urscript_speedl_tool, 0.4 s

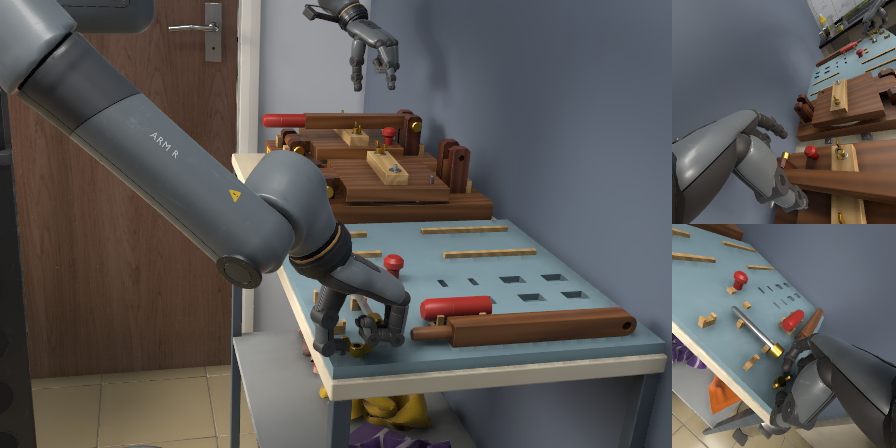R 51 424 755, 0 100 0, 92 0 39, 16, tips 17 23 108, 26 69 109, 6 43 75, -13 40 66. L 98 268 1583, 15 98 -14, -72 21 66, 56, tips 17 3 124, 28 -95 125, 6 -44 75, -13 -41 66. Base. Camera 1246, 2 34 94, 100 -6 0

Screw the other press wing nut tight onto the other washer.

speedl(in_tool([0.000, 0.001, 0.022, 0.00, 0.00, 0.00]), a=5) # right
rq_move(232) # right
set_thumb([-0.001, 0.009, 0.000]) # right
set_index([-0.001, -0.016, 0.000]) # right
set_middle([0.000, 0.000, 0.000]) # right
set_ring([0.000, 0.000, 0.000]) # right
speedl(in_tool([0.000, 0.000, 0.000, 0.00, 0.00, 0.00]), a=5) # left
rq_move(107) # left
set_thumb([0.000, 0.000, 0.000]) # left
set_index([0.000, 0.000, 0.000]) # left
set_middle([0.000, 0.000, 0.000]) # left
set_ring([0.000, 0.000, 0.000]) # left
set_base([0.000, 0.000, 0.000])
